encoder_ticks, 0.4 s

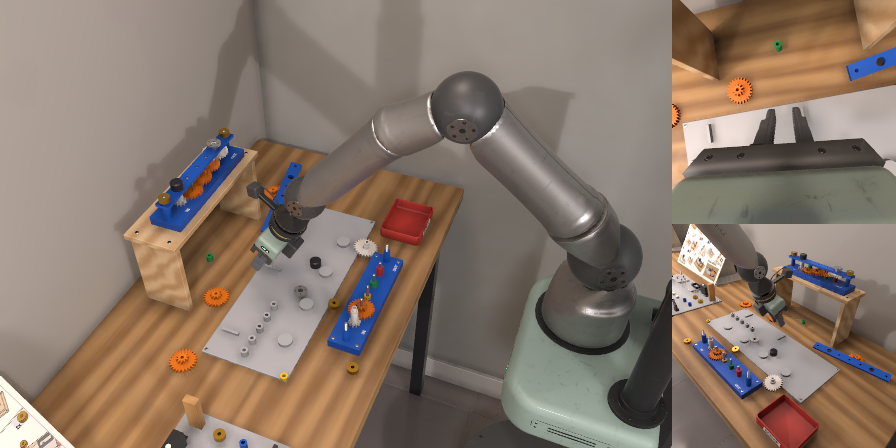R joints -23 37 -17 105 21 12 -2, 650 85 54, 48 0 -88, -9 -100 -4, 24. Torso joints 494. Camera 122 903 1025, 30 -67 -67, -92 -39 -2
1788,2468,1855,3241,2288,2184,2023,24,494

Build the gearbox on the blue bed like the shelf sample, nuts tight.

1857,2596,1892,3029,2261,2176,1977,24,494
